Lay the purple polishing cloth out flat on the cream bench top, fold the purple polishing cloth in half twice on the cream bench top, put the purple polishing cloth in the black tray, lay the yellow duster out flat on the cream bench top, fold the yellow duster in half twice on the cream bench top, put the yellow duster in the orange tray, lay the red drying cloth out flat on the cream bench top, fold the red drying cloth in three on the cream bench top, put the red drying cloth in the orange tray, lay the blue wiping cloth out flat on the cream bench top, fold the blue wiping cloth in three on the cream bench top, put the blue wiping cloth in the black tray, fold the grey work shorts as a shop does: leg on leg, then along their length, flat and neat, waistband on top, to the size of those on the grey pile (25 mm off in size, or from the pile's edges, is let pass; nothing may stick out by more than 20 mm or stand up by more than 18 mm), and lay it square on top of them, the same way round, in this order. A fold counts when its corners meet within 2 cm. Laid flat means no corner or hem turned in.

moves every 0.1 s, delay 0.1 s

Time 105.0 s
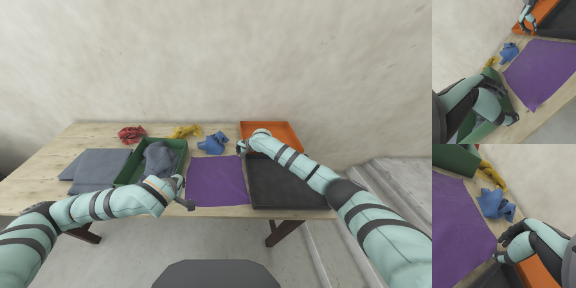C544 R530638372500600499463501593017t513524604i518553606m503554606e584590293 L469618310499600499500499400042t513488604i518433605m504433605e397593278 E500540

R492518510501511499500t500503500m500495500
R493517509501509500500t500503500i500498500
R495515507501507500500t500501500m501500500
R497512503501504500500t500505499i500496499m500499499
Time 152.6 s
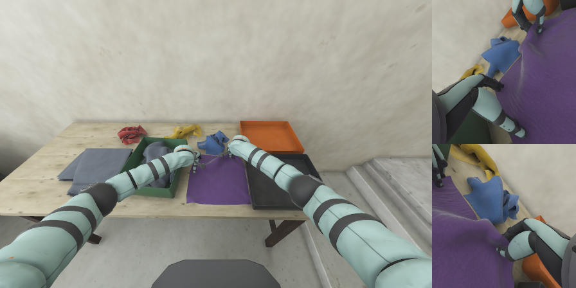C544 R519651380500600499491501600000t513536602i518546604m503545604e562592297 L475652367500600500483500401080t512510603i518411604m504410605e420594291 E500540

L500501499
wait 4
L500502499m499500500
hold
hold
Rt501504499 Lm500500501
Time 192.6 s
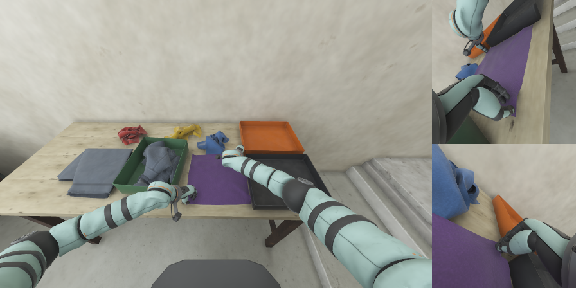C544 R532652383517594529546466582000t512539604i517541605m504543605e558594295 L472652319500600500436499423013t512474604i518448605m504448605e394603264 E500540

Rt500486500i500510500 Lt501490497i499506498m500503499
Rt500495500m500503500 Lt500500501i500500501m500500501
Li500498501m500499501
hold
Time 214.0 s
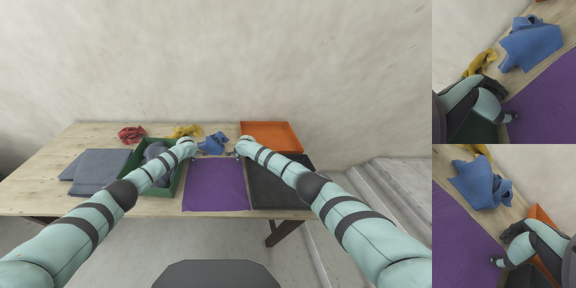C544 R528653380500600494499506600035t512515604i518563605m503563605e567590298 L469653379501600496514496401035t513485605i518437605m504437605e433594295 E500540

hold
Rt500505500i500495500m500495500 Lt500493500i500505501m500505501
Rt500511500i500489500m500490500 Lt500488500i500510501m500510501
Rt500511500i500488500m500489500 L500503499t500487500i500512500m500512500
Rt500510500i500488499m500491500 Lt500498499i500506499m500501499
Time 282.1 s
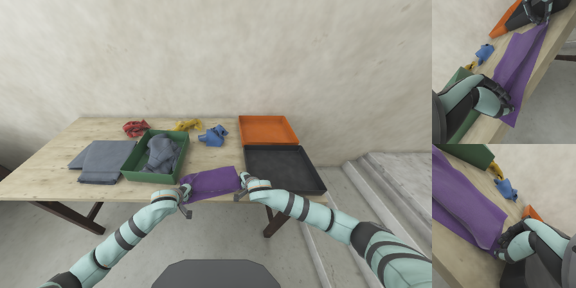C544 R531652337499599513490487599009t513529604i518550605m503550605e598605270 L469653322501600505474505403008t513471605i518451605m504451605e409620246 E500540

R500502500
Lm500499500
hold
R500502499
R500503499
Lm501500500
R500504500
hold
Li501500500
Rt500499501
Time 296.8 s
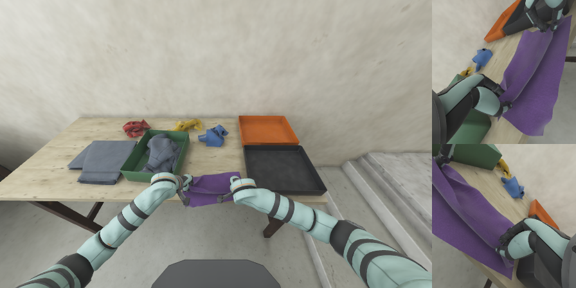C544 R519647328500600499498501600000t513534603i518545605m503545605e587610273 L470647329500600500465500406000t513465603i517454605m503454604e411618255 E500540

hold
L500501499m500502500
hold
hold
hold
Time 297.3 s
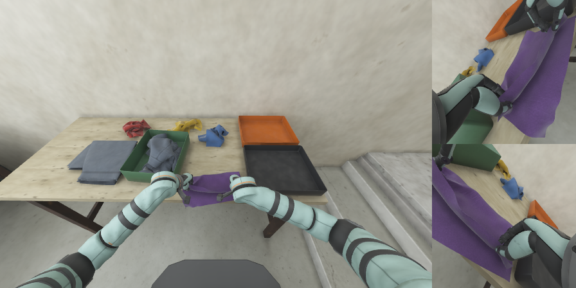C544 R518647328500600500498500600000t513534603i518545605m503545605e587610274 L470646330500600500466500406000t513465603i517454605m503454605e412618256 E500540

hold
L500500500
hold
L500500499
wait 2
R500497503 L501497502500499500500
R500494508 L501494506500498500500
R501491513500499499500 L500491509500497500500
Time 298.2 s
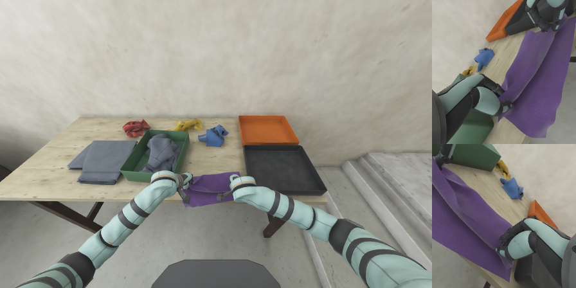C544 R518646329500600500498500600000t513534603i518545605m503545605e586609274 L470645330500600500467500406000t513465603i517454605m503454605e412618256 E500540

R501489517500498499500 L500490511500497500500
R500488518500498500500 L501489512501497500500
R500487518e499488514 L501489513501496500500
R500486518501498500500 L501487512500496500500
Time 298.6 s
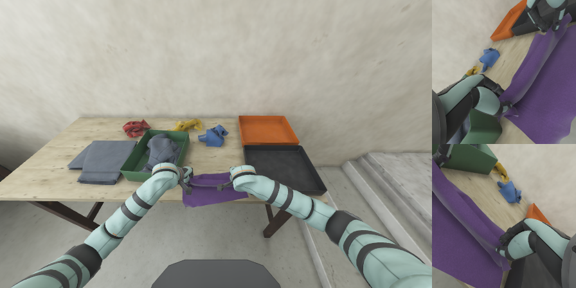C544 R519641336501600499496501600000t513534603i518545605m503545605e585606279 L470640335500600500471500404000t513465603i517454605m503454605e414617261 E500540

R499486518 L500487511500496500500
R500487518500498500500 L500487512500496500500
R501487518 L500487513500496500500
R501487518500498500500 L501487514501496500500
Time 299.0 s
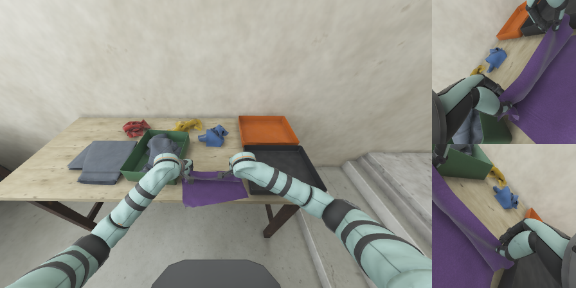C544 R518635344501600499493501600000t513534603i518545605m503545605e584601285 L470634341500600500477500403000t513465603i517454605m503454605e418616266 E500540

R501488518500497500500 L501488515501496500500
R502489519501497500500 L501488517500496500500
R502489519501498500500 L500489517500495500500
R502491519500498500500 L501491517501495500500
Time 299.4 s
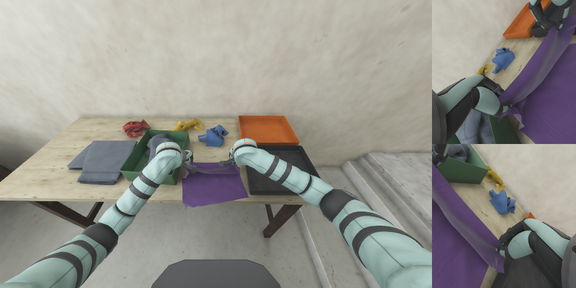C544 R519629353501600499490501599000t513534603i518545605m503545605e583596289 L470629349500600500483500401000t513465603i517454605m503454605e421613273 E500540

R502493520500498500500 L502492518501496500500t501495498
R502495522501498500500 L503495519500497500500
R503498522 L503498519500498500500
R503500517501499500500 L502500516501498500500t500496499
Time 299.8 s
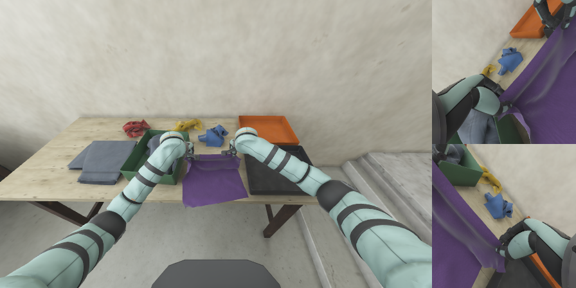C544 R520626363501600499487501599000t513534603i518545605m503545605e580592294 L471625357500600500490500401000t513464603i517454605m503454605e425609279 E500540

R502500510 L501500511
R501500504 L500500505
Li500504498
R500501499500500500500 Lt501495499
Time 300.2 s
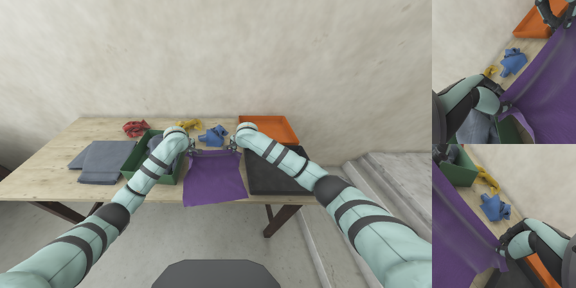C544 R521626368501600500486500599000t513534603i518545605m503545605e579590295 L472625363500600500491500400000t513464603i517454605m503454605e427606283 E500540

hold
R500500499
Lm501502499
Li500505499
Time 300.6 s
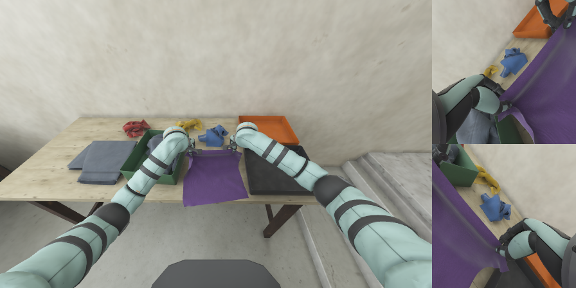C544 R521626368501600500486501599000t513534603i518545605m503545605e578590295 L471625363500600501491501400000t513463603i517453605m503454605e427606283 E500540

Lm500503499
hold
Lt501495498i500505498
Lt501494498m500503499
Li499505498
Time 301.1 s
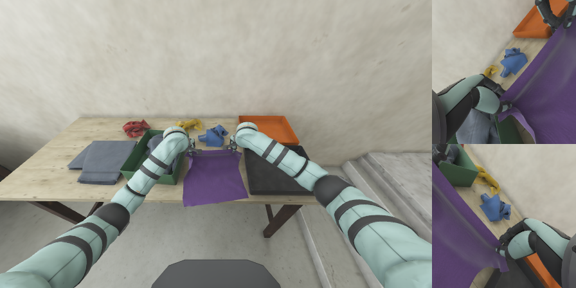C544 R521626368501600500486500599000t513534603i518545605m503545605e579590295 L471625363500600501491501400000t513464604i518455605m503455605e427606283 E500540

hold
hold
hold
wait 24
R500501500 L500500500499500502500
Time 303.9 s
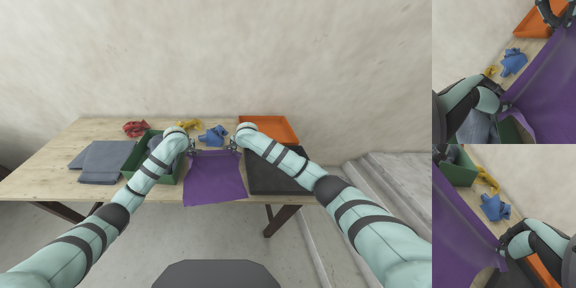C544 R521626368501600500486500599000t513534603i518545605m503545605e579590295 L471625363500600501491501400000t512464604i517455605m503455605e427606283 E500540

R500501501499499500500 L501500502499501505500
R501500501 L501501503498502507500
R501500502498499500500 L501501504498502508500
R501500502498498500500 L501500505498502508500
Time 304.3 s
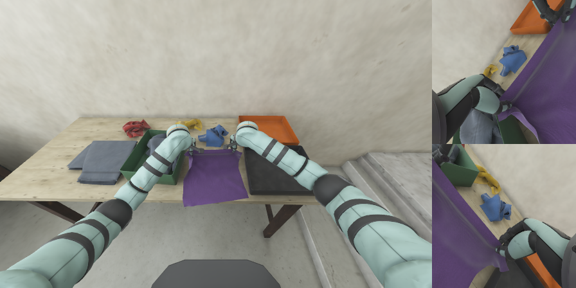C544 R521626369501600498485502599000t513534603i518545605m503545604e578589296 L471625364492600498490497401000t512464604i517455605m503455605e429605285 E500540

R500500502498498500500 L501500505497503509500
R500500502498498500500 L501501505497503509500
R500500502 L501501505498502509500
R500500501499499500500 L502501505498502509500
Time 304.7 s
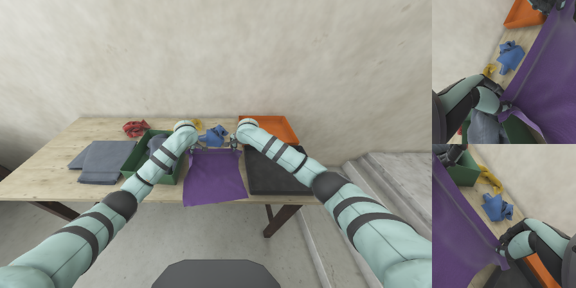C544 R521626370501600495482505598000t513534603i518545605m503545604e577588297 L471625366479598494487491401000t512464604i517455605m503455605e432601289 E500540

R501500501498498500500 L502502505498503508500
R501500502498498500500 L501502504498503508500
R500500502498499499500 L500501504498503509500
R500500501499499499500 L500500503498502507500
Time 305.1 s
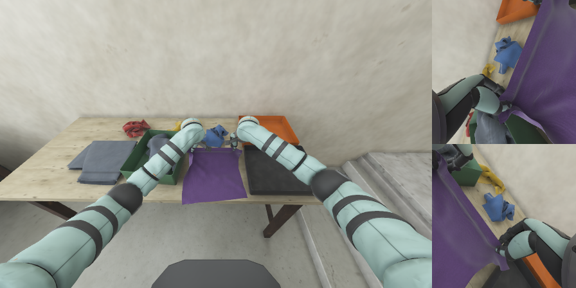C544 R521625371502600492480508598000t513534603i518545605m503545604e576587298 L472626369466594492484486402000t512464604i517454605m503455605e436597293 E500540

R500501501499499500500 L500500502498501505500
hold
hold
hold
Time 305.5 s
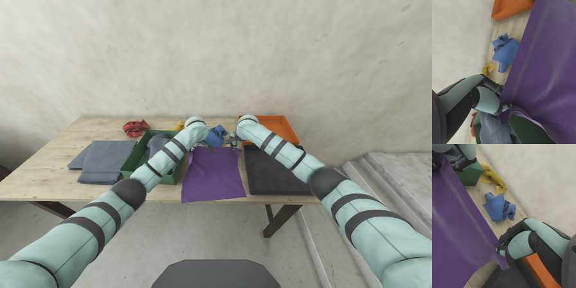C544 R521626372502600491479510597000t513534603i518545605m503545604e575586298 L472626370460591490484483403000t512464604i517454605m503455605e439594295 E500540

hold
hold
R501499499
hold
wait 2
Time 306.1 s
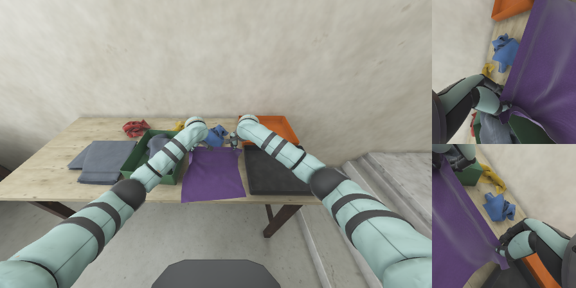C544 R521625372502600491479510597000t513534603i518545605m503545604e575586298 L472626370460591491484483403000t512464604i517454605m503455605e439594295 E500540

hold
R501500500500501500500 L502500502500500496500
R503501501500502500500 L504499504500500493500
R504501501501503500500 L505499505500500491500
R504500501501503500500 L504499505500500491500
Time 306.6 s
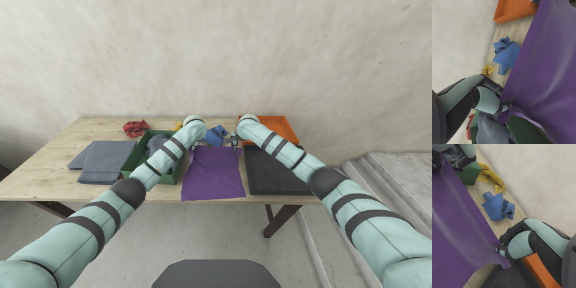C544 R522625372502600491481510598000t513534603i518544605m503545604e575586298 L473625371467594490482484403000t512464604i517454605m503455605e439594295 E500540

R504500501500503500500 L504500505500500491500
R504501501500503499500 L504500504501499491500
hold
L501500500500500498500
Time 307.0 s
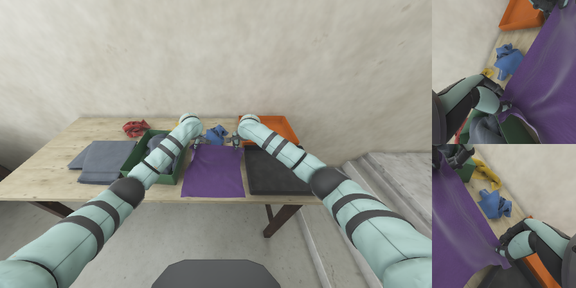C544 R524625373502600491485509598000t513534603i518544605m503545604e576586298 L475625374479597491481487403000t512464604i517454605m503455605e438593295 E500540

hold
hold
hold
R500500495501500501500 L499501494501500500500
R500500491 L498501489502500499500e490508494
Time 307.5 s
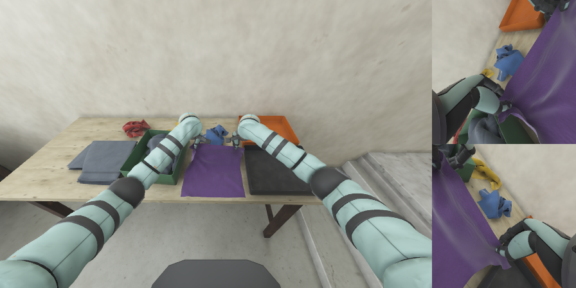C544 R524625373502600491485509598000t513534603i518544605m503545604e576586298 L475625374480598490481486403000t512464604i517454605m503455605e438593295 E500540

R500500486502501500500 L498501485503500497500
R499500483503501500500e512504494 L498501482503499496500
R499500482503501500500 L498501480504499496500
R499500481502501501500 L498501480504499497500
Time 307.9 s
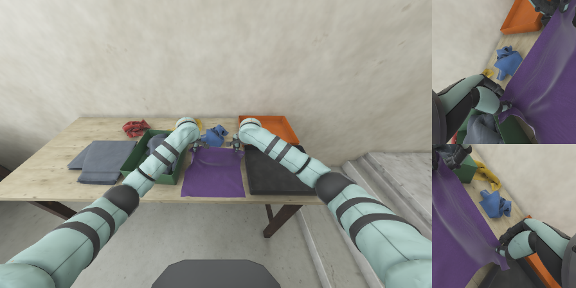C544 R524625368501600494486506599000t513534603i518544605m503545604e580588296 L475625368484599494481491402000t512464604i517455605m503455605e433599291 E500540

R499501481502501501500 L498502481503499497500
R499502483502501500500 L498502481503499496500
R500502486502501500500 L498502484503499497500
R500501491 L499502488502499498500
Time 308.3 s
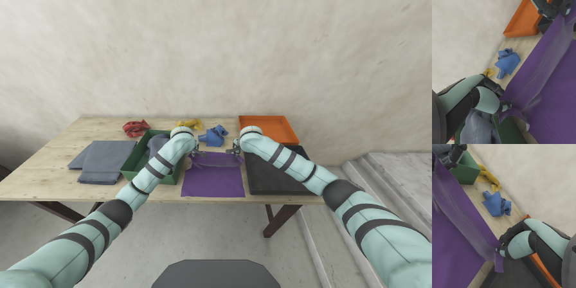C544 R523625360500600498487502599000t513534603i518544605m503545604e584591292 L474625360489599500482498402000t512464604i517455605m503455605e428606284 E500540

R500501495
L500501498
hold
hold
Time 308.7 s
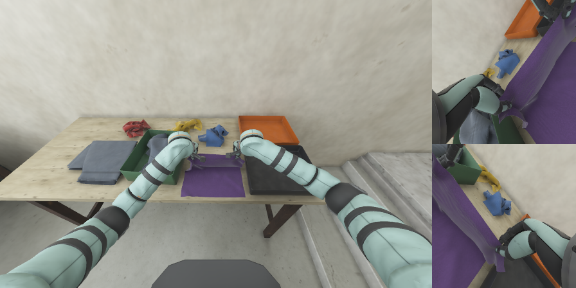C544 R523625358500600499488501599000t513534603i518544605m503545604e586592291 L474626357491600502483501401000t512464604i517455605m503455605e427608281 E500540

hold
hold
R499502494502501501500 L499503495501500499500
R499505489 L498506491502500499500
R498507484503501500500 L498508486503501499500
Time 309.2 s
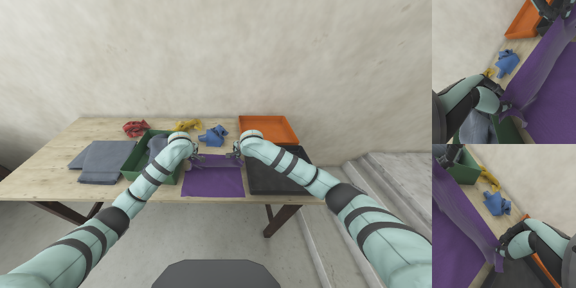C544 R523626357500600500489500599000t513534603i518544605m503545604e586593290 L474626356492600502483501401000t512464604i517455605m503455605e427609280 E500540

R497509481504502500500 L497509482503501498500
R496511479504502500500 L497511481504500498500
R496511479504501500500 L497512482504500498500
R497512480505501501500 L497512482503500497500
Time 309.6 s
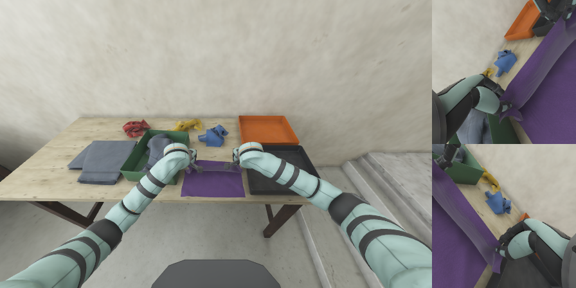C544 R522629350500600506491494599000t513534603i518544605m503545604e588598286 L473630350494600508483507402000t512464604i517455605m503455605e423613273 E500540

R498513481505501501500 L498512482503500497500
R498515482504501500500 L498513483504500498500
R498516483504501500500 L499514484504500498500e488505482
R498516483504501500500 L498515484503500497500
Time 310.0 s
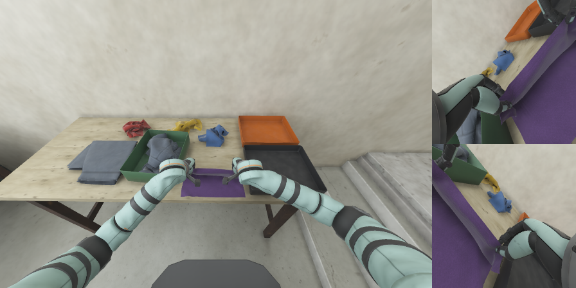C544 R521635342499599513493487599000t513534603i518544605m503545604e589604279 L472635342498599513483513402000t512464604i517455605m503455605e418617264 E500540

R498516483504501500500e503508488 L498515483503500497500
R498516483504500500500 L499515483504501497500
R499516483504500500500 L499515484504501498500
R500517484504500500500 L499515485504500498500
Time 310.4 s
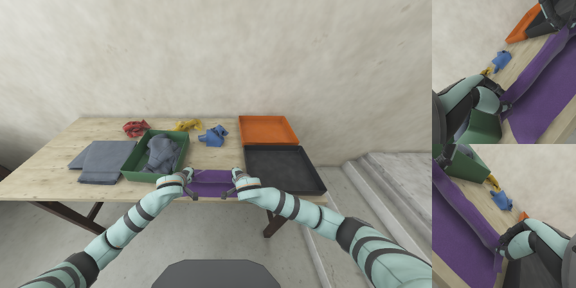C544 R520642335499598519494481598000t513534603i518544605m503545604e591608273 L472642336502598519483519403000t512464604i517455605m503455605e413619255 E500540

R500517485504500501500 L499515485504500498500
R500514487503500500500 L499513487503500499500
R499510491502500500500 L500511491502500500500
R499506495 L500507495
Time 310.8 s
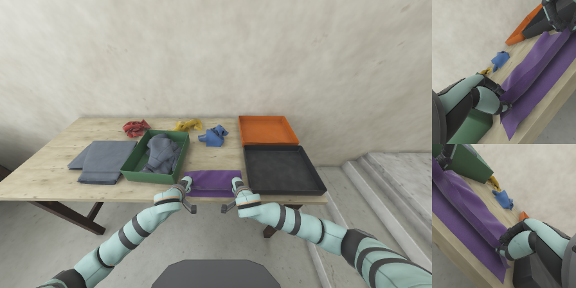C544 R520648329499597525494475597000t513534603i518544605m503545604e592611267 L471647330504597524483525405000t512464604i517455605m503455605e411621247 E500540

L500504498501500500500
hold
hold
hold
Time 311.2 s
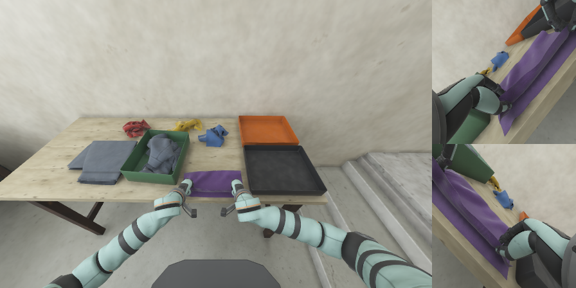C544 R520649328498597525494475597000t513534603i518544605m503545604e592612266 L471649329504597526483526405000t512464604i517455605m503455605e411621245 E500540

hold
R500503500 L499502500
hold
L500502500
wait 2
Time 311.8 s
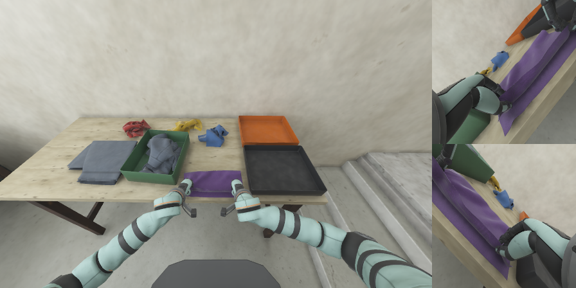C544 R520649328498597525494475597000t513534603i518544605m503545604e592612266 L471649329504597526483526405000t512464604i517455605m503455605e410621245 E500540

R501506499503501500500 L499506499502500500500
R501509498504501500500 L499509499503499499500
R500506498503500500500 L499507498
L500504499501500500500
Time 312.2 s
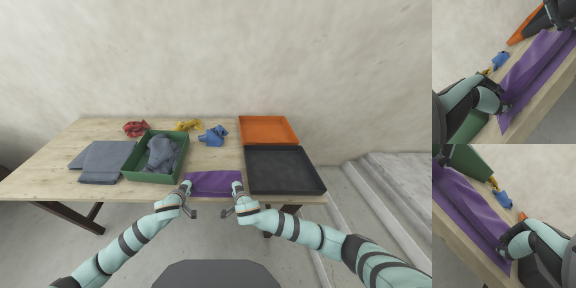C544 R520651328499596529495471596000t513534603i518544605m503545604e592613265 L471651329505596528484529405000t512464604i517455605m503455605e410621244 E500540

R500502499 L500502499
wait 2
Rt500502499i500499499m500501500 Lt501497498i500502499m500500499
Rt500492501i500509501m500510501 Lt501508501i501492501m500491501
Rt499482501i500518501m500516501 Lt500519501i501482501m500482500
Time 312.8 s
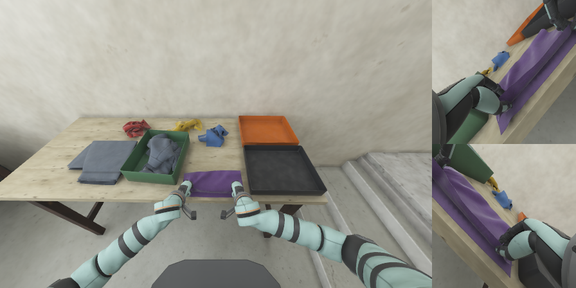C544 R520651328499596529494471595000t513534603i518545605m503545604e592613265 L471651329505596529484529406000t512465604i517455605m503455605e410621243 E500540

Rt500480501i500519501m500517501 Lt500521501i500481501m500482500
Rm500512500 Lt500515500i500487500
Rt500493500
Lt500505500
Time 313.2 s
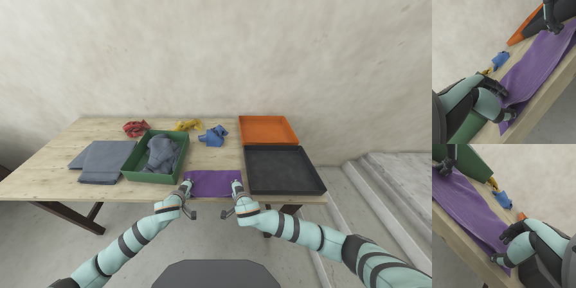C544 R520651328499596529494471595035t513516605i518564606m503563605e592613265 L471651329505596529484529406034t512483605i518436606m503437605e410621243 E500540

Lt500504500
Rt500498500
Lt500504500
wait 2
Lt501504500
Rt500498500
hold
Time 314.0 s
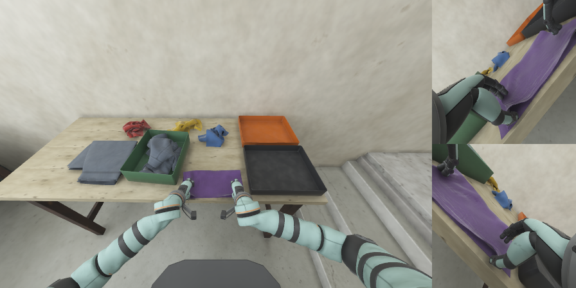C544 R520651328499596529494471595039t513514604i518565606m503565605e592613265 L471651329505596529484529406039t513487604i518434606m503435605e410621243 E500540

hold
hold
R501498496500499500500 L500499497501501500500
R502494492500498500500t499498501e507497500 L500494493501502500500
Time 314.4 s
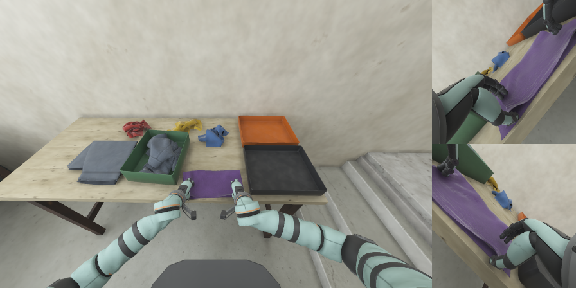C544 R520651328499596529494471595040t513513604i518565606m503565605e592613265 L471651329505596529484529406040t513488604i518434606m503435605e410621243 E500540

R503489489499497500500t500500501 L501488490500503500500t500499500
R505484488499495500500t500501500 L501485489500505501500e490495501
R510483493497492499500 L504484493498507501500t499498500
R515484499495489498500 L507485498495509501500
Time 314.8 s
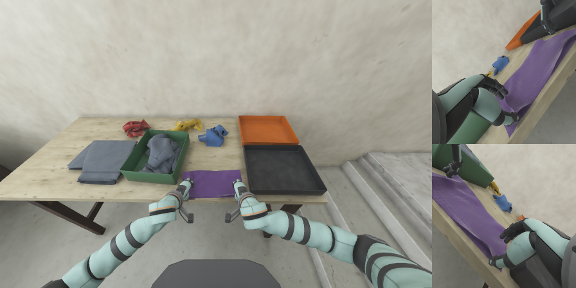C544 R522644323497596528488472595040t513513605i518565606m503565605e596610264 L471644325506596528478529407041t513488604i518434606m503435605e407620243 E500540

R517484502495488499500 L508485501495510502500
R518484502494488499500 L508485502495510502500t500499500
R518483501494488498500e527461511 L508484501494510502500
R517483501495488499500 L507484501495509502500
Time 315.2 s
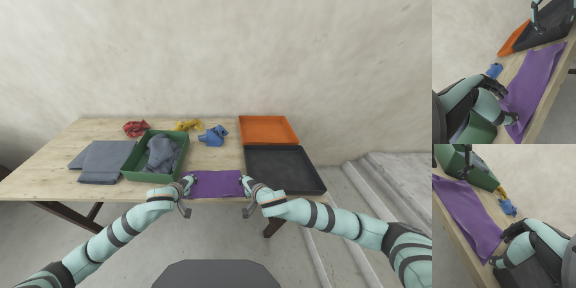C544 R530637324495598519470481593040t513513605i518565606m503565605e608598268 L475637325507598520463521409040t513487604i518434606m503435605e405617251 E500540

R514487501495490499500 L506488501496507501500
R510491501496493499500 L504493500497506501500
L502497500
R501500500500499500500
